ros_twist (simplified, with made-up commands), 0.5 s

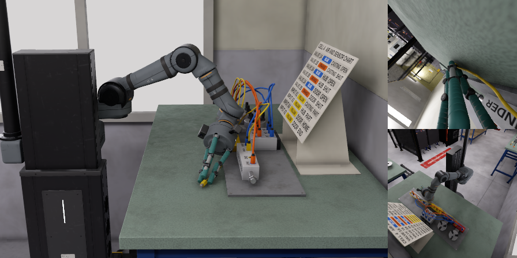R -245 -456 881, -83 32 -46, 42 -17 -89, 19. Base. Camera -1587 -400 1444, 96 -2 -29, -2 -100 -1

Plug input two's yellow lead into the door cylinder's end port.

twist: {linear: {x: 0.011, y: -0.008, z: 0.055}, angular: {x: -0.05, y: -0.02, z: -0.03}}
gripper: {position: 0.000}
cmd_vel: {linear: {x: 0.000, y: 0.000}, angular: {z: 0.000}}
